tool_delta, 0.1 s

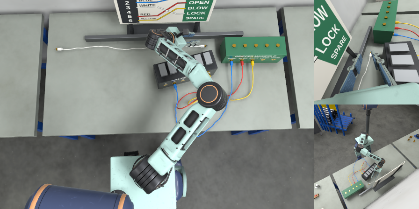R 172 1208 579, 66 67 34, 48 -2 -88, 35. Base. Camera 1352, 0 98 20, 100 0 0

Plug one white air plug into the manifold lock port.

R499496522486501513500
